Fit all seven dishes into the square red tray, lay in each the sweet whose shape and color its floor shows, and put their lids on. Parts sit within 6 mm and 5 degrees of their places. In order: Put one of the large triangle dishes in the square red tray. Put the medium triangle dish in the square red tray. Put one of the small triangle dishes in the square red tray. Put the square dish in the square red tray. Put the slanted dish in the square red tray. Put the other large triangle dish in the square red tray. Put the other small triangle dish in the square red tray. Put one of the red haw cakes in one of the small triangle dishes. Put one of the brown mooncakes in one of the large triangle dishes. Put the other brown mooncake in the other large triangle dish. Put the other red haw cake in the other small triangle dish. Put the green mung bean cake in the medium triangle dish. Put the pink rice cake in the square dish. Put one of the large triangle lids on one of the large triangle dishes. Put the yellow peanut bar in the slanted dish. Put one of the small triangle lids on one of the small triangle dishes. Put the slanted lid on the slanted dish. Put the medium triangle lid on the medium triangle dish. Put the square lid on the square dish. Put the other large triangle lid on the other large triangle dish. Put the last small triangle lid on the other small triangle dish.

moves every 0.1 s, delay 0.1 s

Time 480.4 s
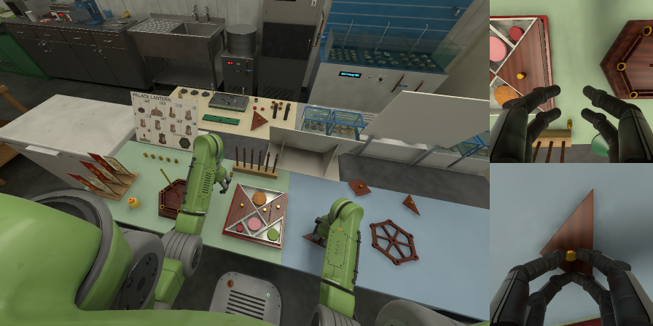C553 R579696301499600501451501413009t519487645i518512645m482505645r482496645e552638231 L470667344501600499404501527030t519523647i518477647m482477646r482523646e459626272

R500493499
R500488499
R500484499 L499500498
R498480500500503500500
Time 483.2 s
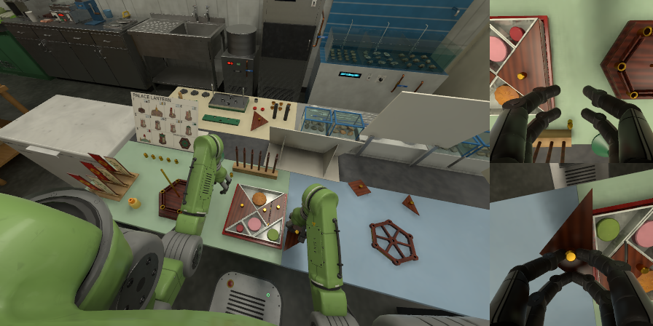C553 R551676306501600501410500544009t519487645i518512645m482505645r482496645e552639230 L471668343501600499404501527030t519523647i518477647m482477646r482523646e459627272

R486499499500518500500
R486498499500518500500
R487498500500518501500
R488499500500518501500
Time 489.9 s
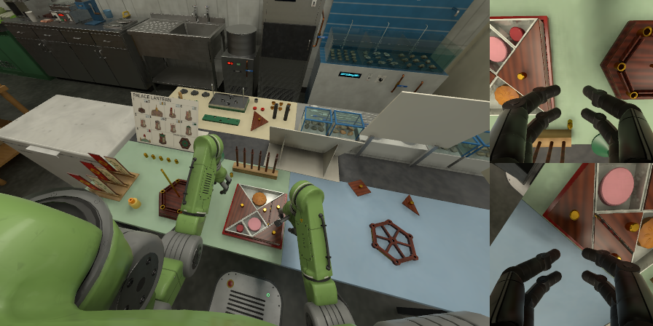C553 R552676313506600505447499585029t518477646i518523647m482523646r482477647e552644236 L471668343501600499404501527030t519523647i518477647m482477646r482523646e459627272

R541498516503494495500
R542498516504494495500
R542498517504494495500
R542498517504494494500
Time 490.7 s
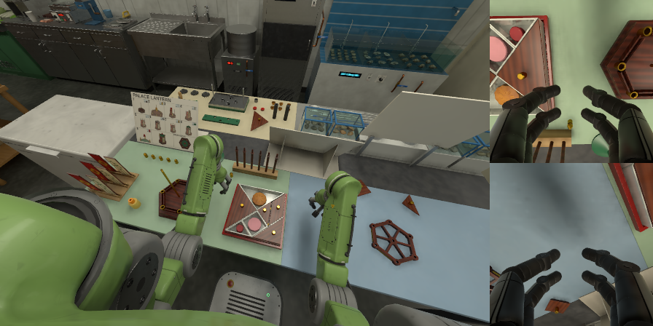C553 R587675328517597516433500574029t518477646i518523647m482523646r482477647e557644247 L471668343501600499404501527030t519523647i518477647m482477646r482523646e459627271

R541499517504495495500
R541500519504495495500
R540501521504496495500e514491517 Le500501501
R540503522503497496500
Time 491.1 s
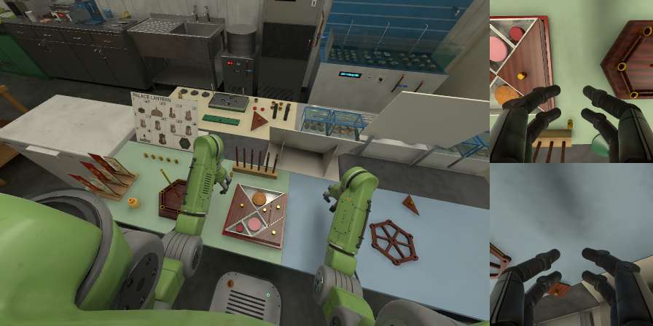C553 R604676336521595522428501569029t518477646i518523647m482523646r482477647e562642254 L471668343501600499404501527030t519523647i518477647m482477646r482523646e459627271

R539504522503497497500
R538505522504497497500
R538504523504497497500
R537504523504497497500
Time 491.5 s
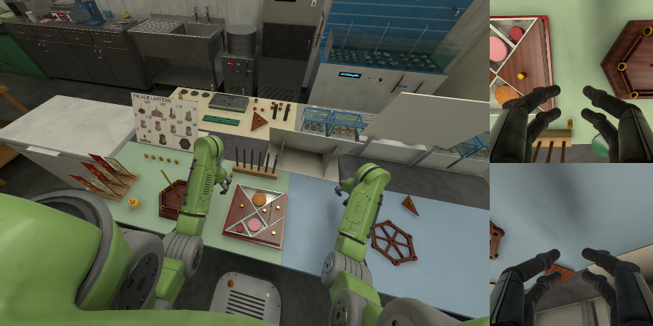C553 R621679346524594526425501566029t518477646i518523647m482523646r482477647e570639262 L470669343501600499404501527030t519523647i518477647m482477646r482523646e459628271

R537505523504497498500
R537506523504497498500
R538505524504497497500
R538505523504497497500
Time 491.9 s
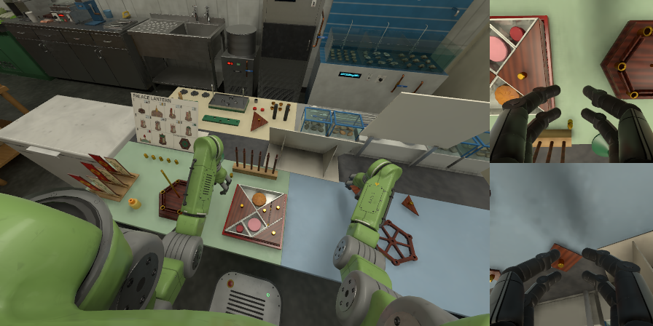C553 R637681356525592531422500562029t518477646i518523647m482523646r482477647e579633271 L470668343501600499404501527030t519523647i518477647m482477646r482523646e459628271

R536506523503497497500
R530510520
R523514517502500499500
R515514512
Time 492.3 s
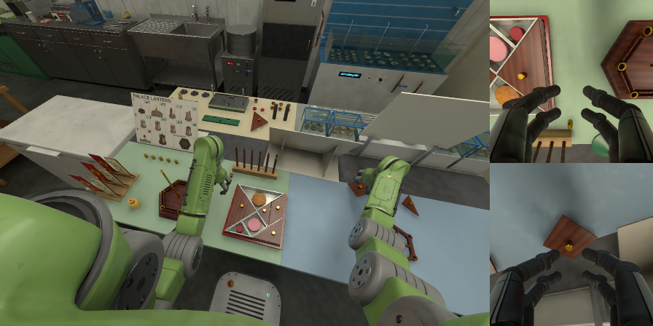C553 R650686364526591533420501560029t518477646i518523647m482523646r482477647e589622280 L470668343501600499404501527030t519523647i518477647m482477646r482523646e459628271

R508509508
R502504504
hold
hold
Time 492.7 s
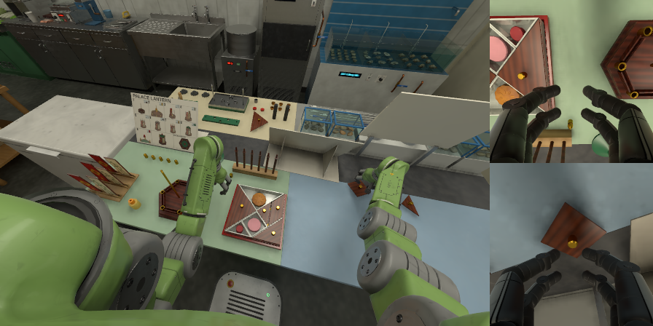C553 R653689366526590534420501560029t518477646i518523647m482523646r482477647e592618283 L470668343501600499404501527030t519523647i518477647m482477646r482523646e459628271

hold
hold
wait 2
R498498499
hold
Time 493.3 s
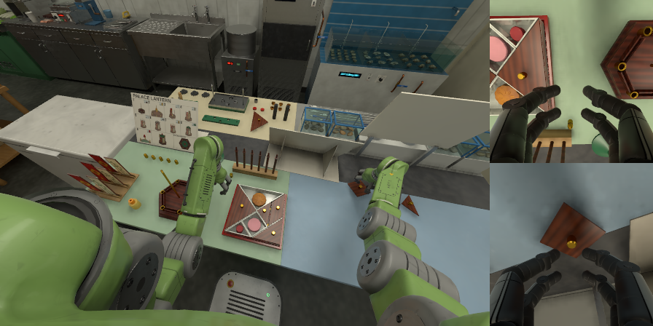C553 R652689367527590534420500561029t518477646i518523647m482523646r482477647e591619283 L470668343501600499404501527030t519523647i518477647m482477646r482523646e459628271

hold
R498499499
hold
R499500499e500507501
R499503500
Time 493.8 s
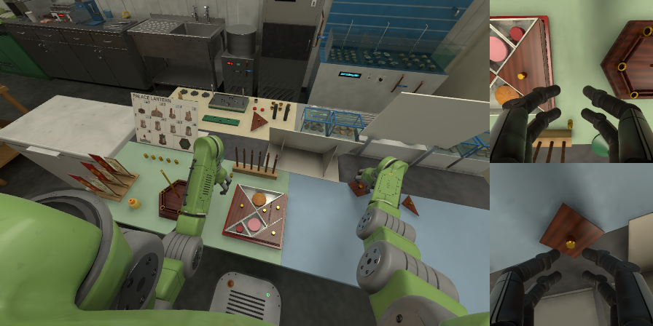C553 R652688367527590534420500561029t518477646i518523647m482523646r482477647e591619283 L470668343501600499404501527030t519523647i518477647m482477646r482523646e459627271

R499507500
R500508501
R500511499
R500508499
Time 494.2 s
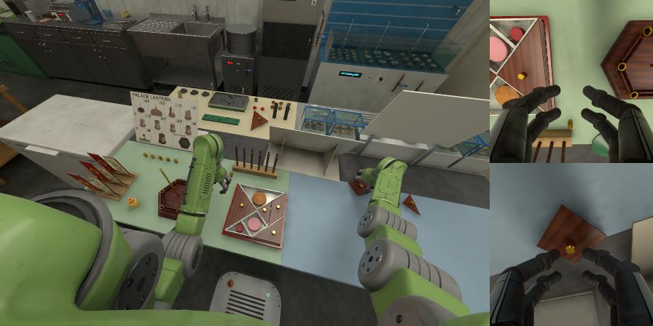C553 R652691367526590534420500561029t518477646i518523647m482523646r482477647e592617284 L470667343501600499404501527030t519523647i518477647m482477646r482523646e459627271

R499505499
R498504499
hold
R499499499
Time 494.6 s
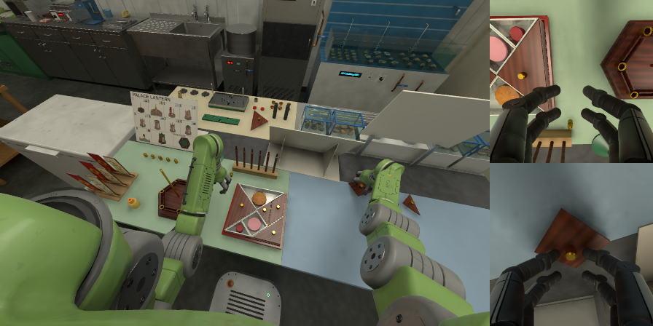C553 R652693367526590534420500561029t518477646i518523647m482523646r482477647e593616285 L470667343501600499404501527030t519523647i518477647m482477646r482523646e459627271

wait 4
R499498498
hold
hold
hold
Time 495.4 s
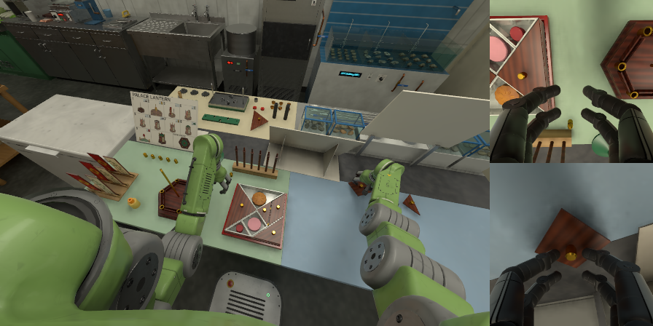C553 R653693367527590534420500561029t518477646i518523647m482523646r482477647e593616285 L470667343501600499404501527030t519523647i518477647m482477646r482523646e459627271

Rt500504500i500495500m500496500r500505500
R499499499
Rt500504500i500495500m500496500r500505500
Rt500504500i500495500m500496500r500505500
Rt500504500i500495500m500496500r500505500
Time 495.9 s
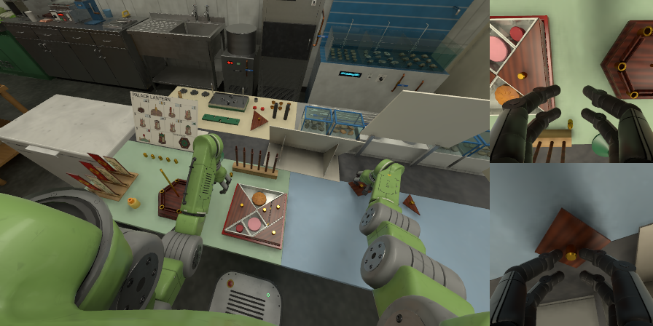C553 R653693367527590534420500561019t518482646i518517647m482519646r482482647e593616285 L470667343501600499404501527030t519523647i518477647m482477646r482523646e459627271

Rt500504500i500495500m500496500r500505500
Rt500504500i500495500m500496500r500505500
Rt500499500i500499500m500496500r500505500
Rm500496500r500505500
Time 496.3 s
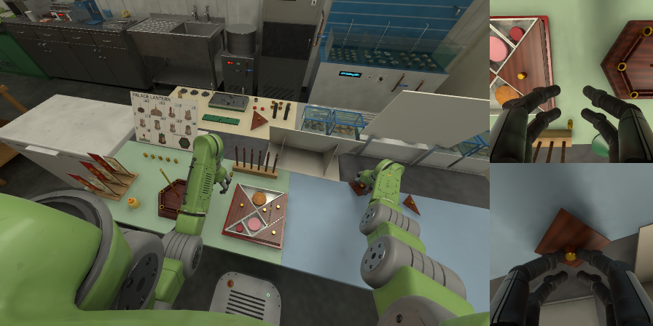C553 R653693367527590534420500561013t518485647i518514647m482514646r482488647e593616285 L470667343501600499404501527030t519523647i518477647m482477646r482523646e459627271

Ri500500499m500496500r500505500
Rm500496500r500505500
Rm500496500r500505500
Rm500496500
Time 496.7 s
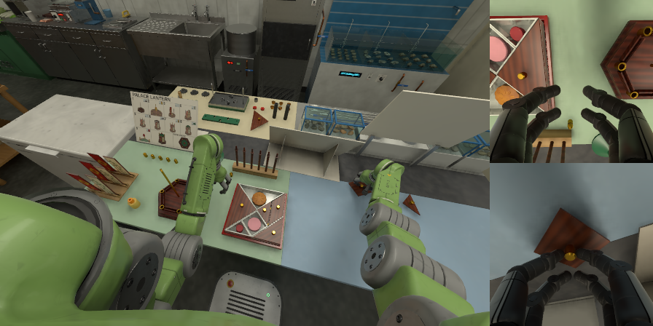C553 R653693367527590534420500561015t518483646i518515647m482510646r482494647e593616285 L470667343501600499404501527030t519523647i518477647m482477646r482523646e459627271

Rm500495500
Rm500497500
Rt500512495i500482492m500483491r500519490
Rt500524488i500466481m500468478r500534476
Rt500532481i500458470m500458466r500543464
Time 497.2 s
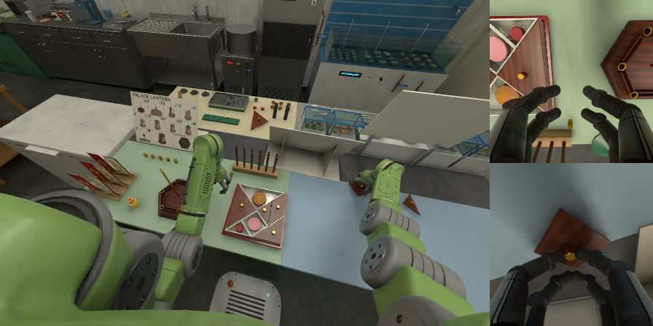C553 R653693367527590534420500561010t518486646i518512645m482506646r482496646e593616285 L470667343501600499404501527030t519523647i518477647m482477646r482523646e459627271

Rt501530482i500459471m500460468
Ri500460472r500541466
hold
Rt500529483r500541466
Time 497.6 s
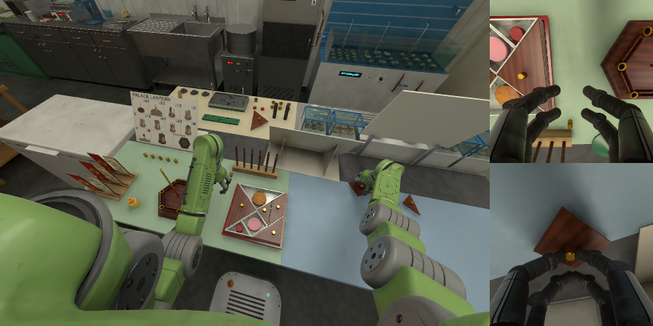C553 R653693367527590534420500561009t519487645i518511645m482506645r482497646e593616285 L470667343501600499404501527030t519523647i518477647m482477646r482523646e459627271

Rt499526485i500462475m500463472r500539470
Rt499521490i500469482m500470480r500532478
Rt500514494i500477489m500478488r500524486
Rt500512495i500480491m500481490r500521488
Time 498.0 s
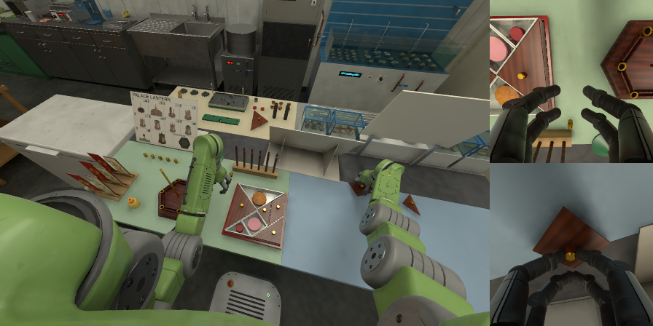C553 R653693367527590534420500561009t518486645i518512645m482506646r482496646e593616285 L470667343501600499404501527030t519523647i518477647m482477646r482523646e459627271

Rt500513495
R499497498
R498494498
R498490498
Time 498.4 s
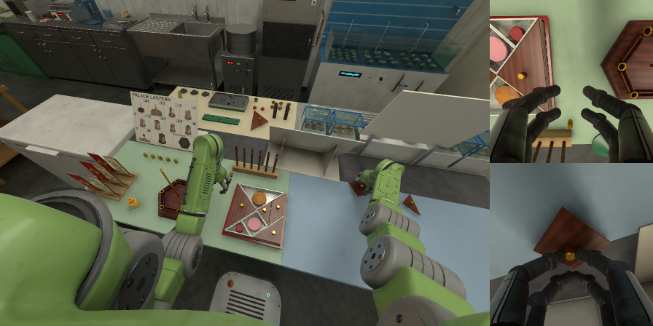C553 R653693367527590534420500561010t518486646i518512646m482507646r482496646e592617284 L470667343501600499404501527030t519523647i518477647m482477646r482523646e459627271

R497485497
R494480495
R490475492t500516493i501478489m500478487r500524486
R483472487t500519491i501474486m500473484r500528482
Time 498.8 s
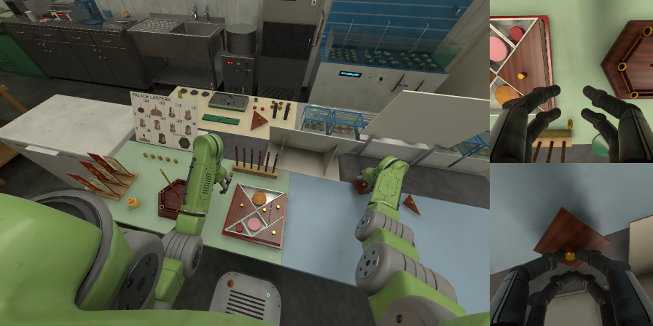C553 R651685365527590534420500561010t518486646i518512646m482507646r482496646e589622280 L470667343501600499404501527030t519523647i518477647m482477646r482523646e459627271

R477470482t500522488i501470482m500469480r500532478
R473474480500498500500t500525487i501466479m500466477r500535475
R473482483500494500500t500527484i501462475m500463472r500538470
R470491486499489500500t500529482i501459471m500460468r500541466
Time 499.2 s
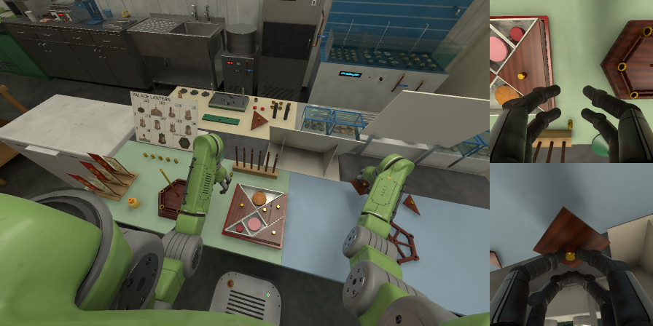C553 R641675358526590536418500558009t518487645i518512645m482506646r482497646e582631272 L470667343501600499404501527030t519523647i518477647m482477646r482523646e459627271

R464496487499485500500i501459471
R459499486499482501500i501459471m500460469
R456500485500481501500t500528483i501459471
R455499484500481500500
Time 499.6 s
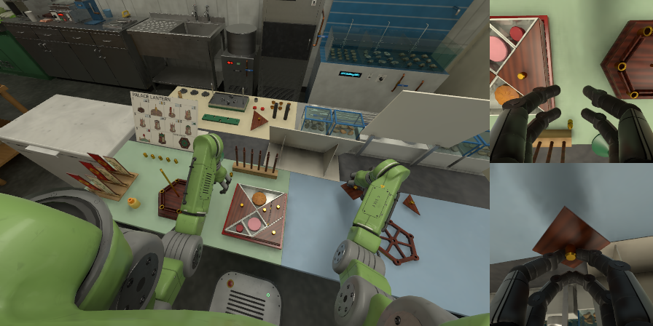C553 R624674353517590540407501537008t518487645i518512645m482506645r482497646e574637264 L470667343501600499404501527030t519523647i518477647m482477646r482523646e459627271

R454499484500482500500
R455499485499482501500
R455500485499481501500
R455500485500481501500
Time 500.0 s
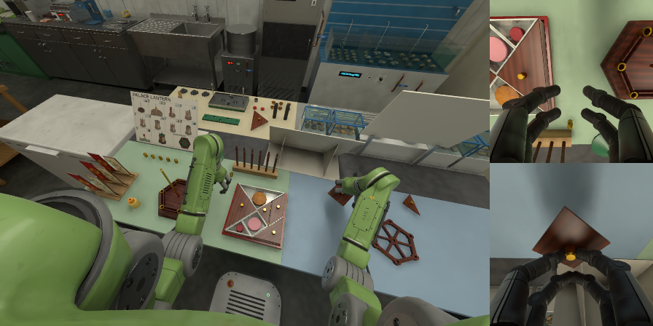C553 R605673346506590543401501512008t518487645i518512645m482506645r482497646e566641255 L471667343501600499404501527030t519523647i518477647m482477646r482523646e459627272

R455500485500481501500
R456499485500481500500
R455499485500481500500
R455499485499481501500
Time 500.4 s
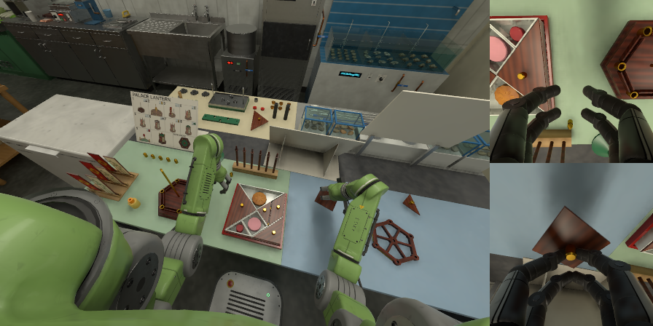C553 R586673340495590544401502485008t518487645i518512645m482506645r482497646e560644247 L471667343501600499404501527030t519523647i518477647m482477646r482523646e459627272

R455499485499481501500
R455499485500481501500
R456499485500481501500
R456499486500481501500
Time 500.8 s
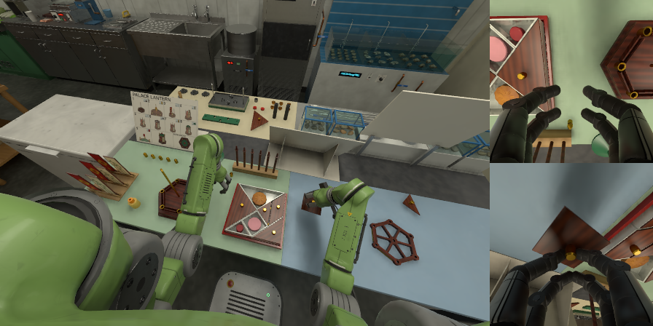C553 R567673333483590540409501459008t518487645i518512645m482506645r482497646e556644241 L471667343501600499404501527030t519523647i518477647m482477646r482523646e459627272

R456499486500481500500
R456499486500481500500
R457499486500482501500
R457498486500482501500
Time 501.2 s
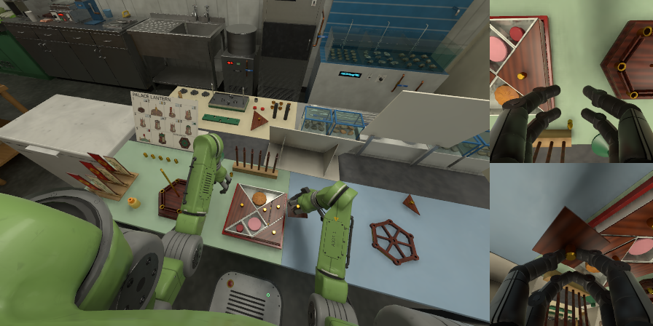C553 R548672327473590534423501436008t518487645i518512645m482506645r482497646e553644236 L471667343501600499404501527030t519523647i518477647m482477646r482523646e459627272

R456498485500481501500t500528484i501459471
R456498485500481500500i501459471
R456499485500482500500i501459471
R457499485499482501500i501459471
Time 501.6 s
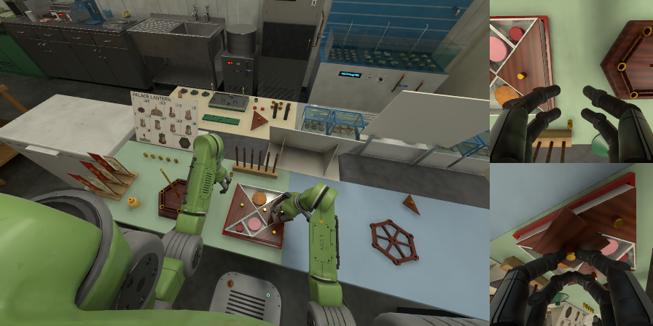C553 R532672321467590527440502420008t518487645i518512645m482506645r482497646e552644234 L471667343501600499404501527030t519523647i518477647m482477646r482523646e459627272

R460499486499483501500i501459471
R467499488500485501500i501459471
R475499492500487501500i501459470
R483501494500491501500t500526486i501461474m500463473r500539470
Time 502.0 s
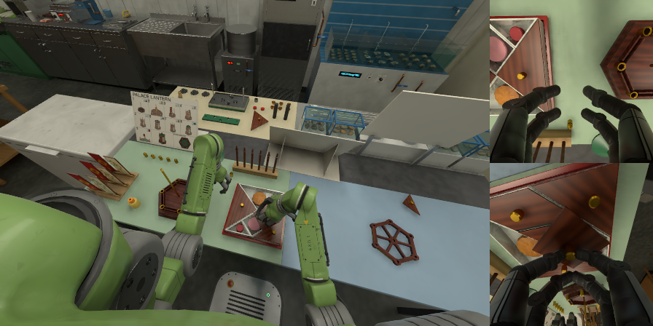C553 R517672315461590518460501408008t518487645i518512645m482506645r482497646e552644235 L471667343501600499404501527030t519523647i518477647m482477646r482523646e459627272

R487503496t500523488i502465478m500466477r500535474
R488506496t500517492i502472485m500473484r500528482
R489508496t500511495i502480490m500480490r500521488
R491510496t500512495i502480490
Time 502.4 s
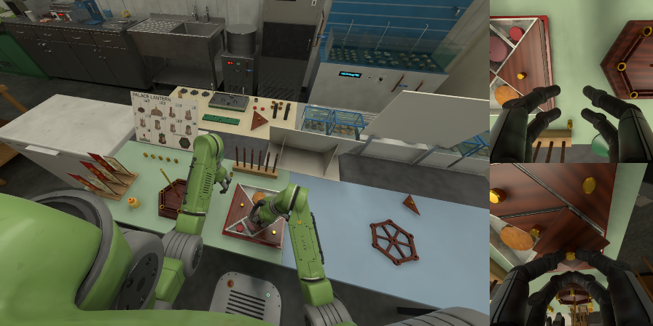C553 R510675313460590515465500406009t518486645i518512646m482506646r482497646e552644235 L471667343501600499404501527030t519523647i518477647m482477646r482523646e459627272

R493511498i502480490
R494511498500499500500i502480490
R495509498i502480491
R496507498i502480491
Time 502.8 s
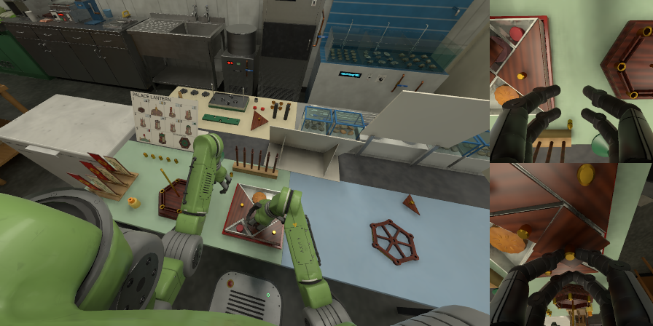C553 R508679313460590515466500406010t518486646i518512646m482507646r482497646e552645234 L471667343501600499404501527030t519523647i518477647m482477646r482523646e459627272

R497505499i502480491
R498502499i502480490
Ri502480490
Ri502480490
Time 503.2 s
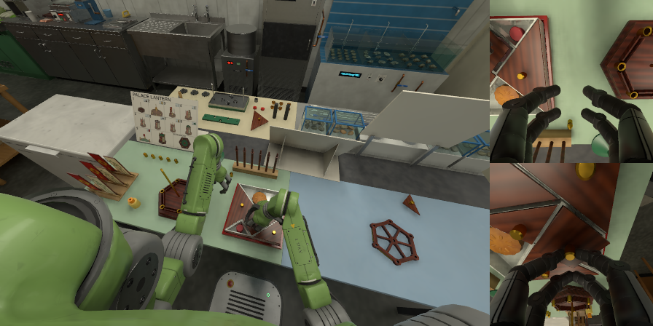C553 R507681313460590515466500406010t518486646i518512646m482507646r482497646e552645234 L471667343501600499404501527030t519523647i518477647m482477646r482523646e459627272

Ri502480490
Ri502480490
Ri502480490
Ri502480490
R501500499i502480490
Ri502480490
R501500499i503480490
Ri503480490
Ri503480490
R500500499i503480490
Ri503480490
R500501499i503480490
R500502500i503480490
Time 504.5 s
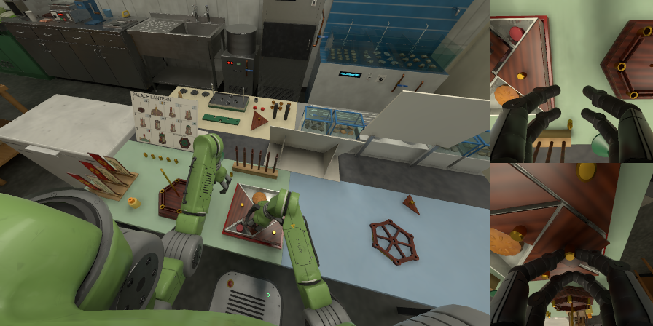C553 R507681313459590515466500406010t518486646i518512646m482507646r482497646e552645234 L471667343501600499404501527030t519523647i518477647m482477646r482523646e459627272

R499503500i503480490
R499504500500499500500i503480490
R499504499i503480490
R500504499i503480490
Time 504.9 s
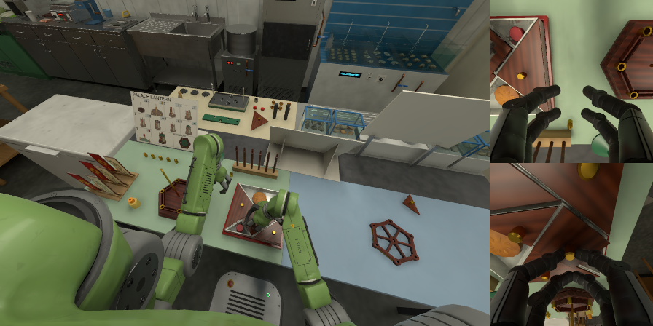C553 R507683313459590514467500406010t518486646i518512646m482507646r482497646e552646234 L471667343501600499404501527030t519523647i518477647m482477646r482523646e459627272

R500503499i503480490
R500503499i503480490
R500502499i503480490
R501502499i503480490
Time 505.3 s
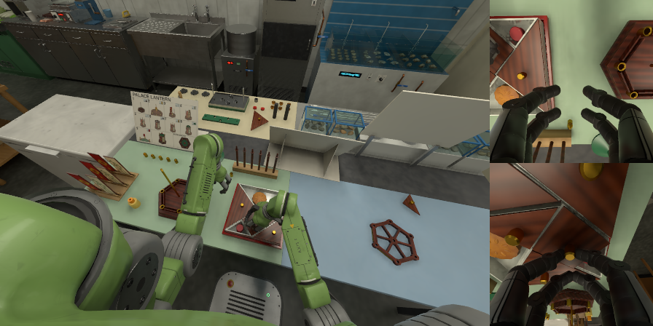C553 R507684313459590514467500406010t518486646i518512646m482507646r482497646e552646234 L471667343501600499404501527030t519523647i518477647m482477646r482523646e459627272

R501502499i503480490
Ri503480491
R500502499t500515493i503478489m500477487r500524486
Rt500518492i503474486m500473484r500528483
Rt500521489i503470482m500469480r500532478
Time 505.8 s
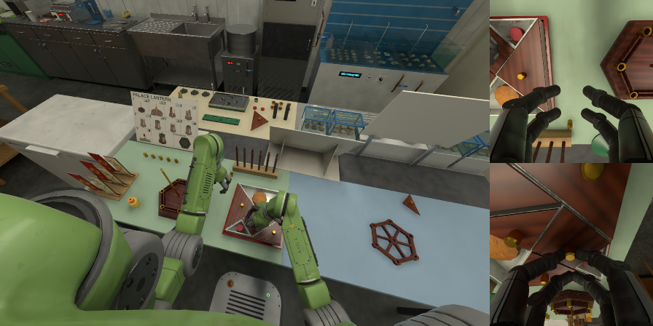C553 R507685314459590515467500406008t518487645i518511645m482506646r482497646e552646234 L471667344501600499404501527030t519523647i518477647m482477646r482523646e460627272

Rt500524487i503466478m500466476r500535474
Rt500527485i503462475m500462472r500538470
Rt500521489i502469482m500469480r500532478
Rt500507497i501488495m500488495r500512494
Rt500499500i500501500m500501500r500499500
Rt500498500i500501500m500501500r500499500
Rt500498500i500502500m500502500r500499500
Rt500498500i500502500m500502500r500499500
Rt500494500i500506500m500507499r500494499
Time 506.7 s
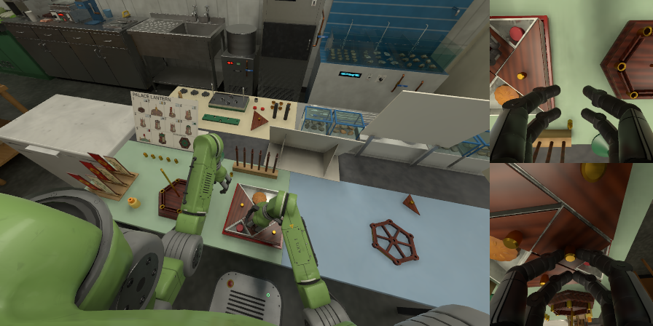C553 R507685314459590514467500406014t518484645i518514645m482509646r482494647e552646234 L471667343501600499404501527030t519523647i518477647m482477646r482523646e459627272

Rt500489501i500511501m500513500r500485500
Rt501487501i500513501r500484500
Rt501488501i500511501
Ri500509501
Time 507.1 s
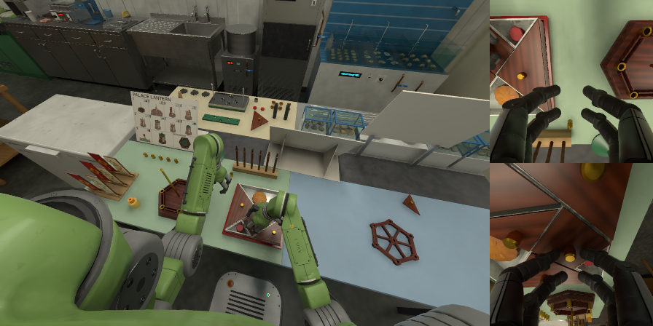C553 R507685313459590514467500406034t518474646i518523646m482520646r482481647e552646234 L471667343501600499404501527030t519523647i518477647m482477646r482523646e459627272

R500501499t500501501i500500501m500502500
Ri500497501
hold
Rt500505500i500496500
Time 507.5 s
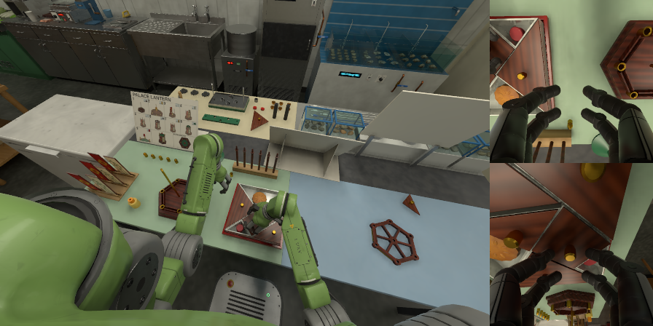C553 R507685314459590515467500406039t518472647i518527647m482523646r482478647e552646234 L471667343501600499404501527030t519523647i518477647m482477646r482523646e459627272

Rt500503499i500495499m500496499r500504499
Rt500511497i500484495m500485495r500515495
Rt500518494i500473490m500475490r500525490
Rt500518494i500475490m500477491r500522491
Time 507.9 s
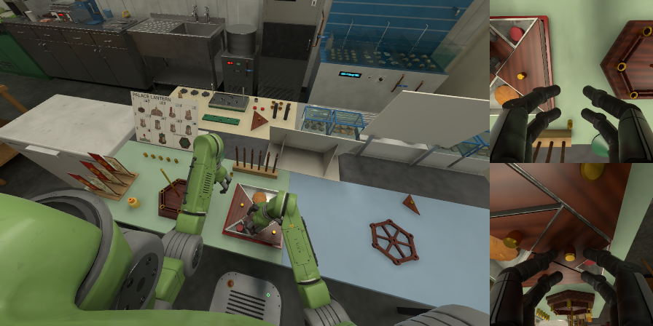C553 R507685314460590514467500406022t518479645i518517645m482515644r482485644e552646234 L471667343501600499404501527030t519523647i518477647m482477646r482523646e460627272

Rt500494503i500511504m500512504r500487504
Rt500491504i500515505m500517506
Rt500490504i500517505
Rt500491503i500508502
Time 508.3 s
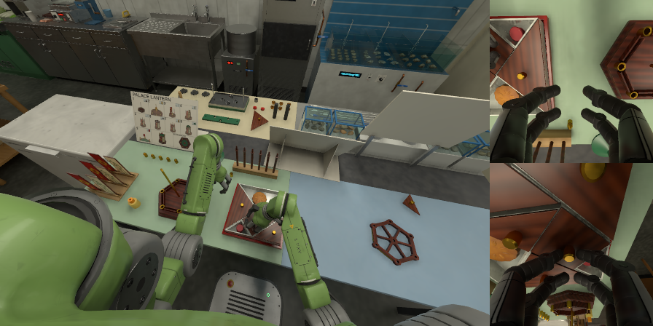C553 R507685313459590514467500406020t518481645i518518646m482515645r482485645e552646234 L471667343501600499404501527030t519523647i518477647m482477646r482523646e459627272

R500498499i500505501
R500493499 L501500498
R502482500i500500499 L502500496
R505472499t500503498i500498499e499499504 L503499495e500496495
